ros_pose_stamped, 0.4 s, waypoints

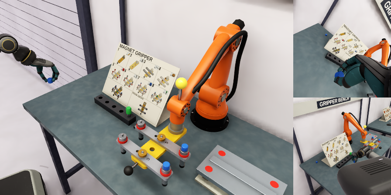R 451 -185 243, 1 -1 -100, 100 -6 1, 15, tips 13 26 104, 18 53 105, 3 53 105. Base. Camera 381 -1131 782, 41 69 -60, 87 -50 1
pose: {position: {x: 0.4513, y: -0.1851, z: 0.2434}, orientation: {x: 0.728, y: 0.685, z: -0.003, w: 0.007}}
gripper: {position: 0.0146}
thumb: {thumb_x: 0.0130, thumb_y: 0.0258, thumb_z: 0.1045}
index: {index_x: 0.0182, index_y: 0.0526, index_z: 0.1050}
middle: {middle_x: 0.0033, middle_y: 0.0535, middle_z: 0.1048}
base: {forward: 0.0000, left: 0.0000, turn_left: 0.000}

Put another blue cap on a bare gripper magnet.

pose: {position: {x: 0.4514, y: -0.1863, z: 0.2432}, orientation: {x: 0.728, y: 0.685, z: -0.002, w: 0.006}}
gripper: {position: 0.0001}
thumb: {thumb_x: 0.0133, thumb_y: 0.0308, thumb_z: 0.1034}
index: {index_x: 0.0180, index_y: 0.0505, index_z: 0.1044}
middle: {middle_x: 0.0035, middle_y: 0.0504, middle_z: 0.1038}
base: {forward: 0.0379, left: -0.1042, turn_left: 0.010}
